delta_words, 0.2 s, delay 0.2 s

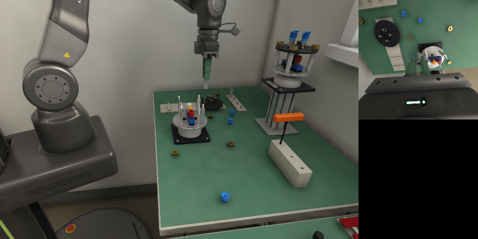R 95 239 714, 1 100 0, 11 0 -99, 13. Base. Camera 1259, 0 51 86, 100 1 0

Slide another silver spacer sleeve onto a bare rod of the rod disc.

R left 69 up 11 near 83 tipaway 0 close 13
